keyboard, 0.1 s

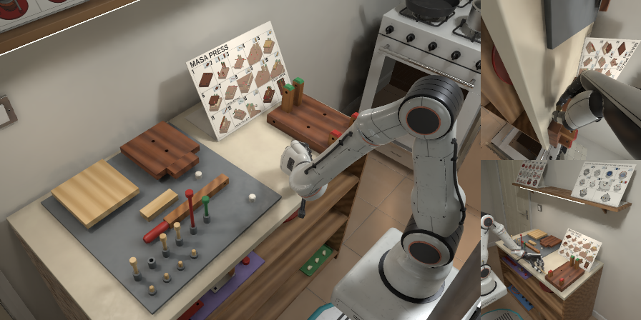R 246 1043 1023, 63 51 58, -73 14 67, 1, tips 24 52 176, 24 83 178, 9 64 89, -14 60 79, -32 59 72. Base. Camera 1070, 0 71 71, 100 -1 0

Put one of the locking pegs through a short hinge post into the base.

> d1 w2 x1
